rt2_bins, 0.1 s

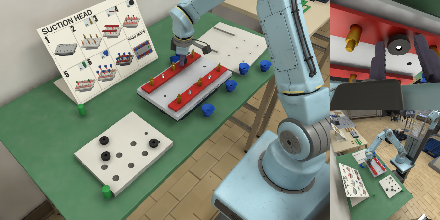R 564 -99 108, 0 0 -100, 49 -87 0, 39. Base. Camera 31 583 769, 46 -50 -73, -74 -67 0

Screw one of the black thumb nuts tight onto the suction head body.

0 126 126 128 128 128 170 118 128 128 128
